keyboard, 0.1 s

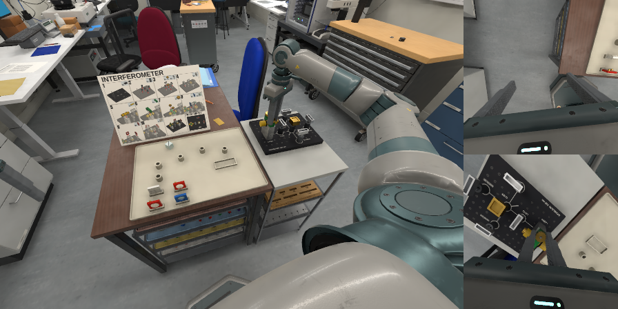R 174 468 624, 0 100 1, -68 1 -73, 25. L -541 402 191, 0 100 0, 87 0 50, 128. Camera 1339, 0 74 67, 100 0 0

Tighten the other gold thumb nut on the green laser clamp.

R> x24
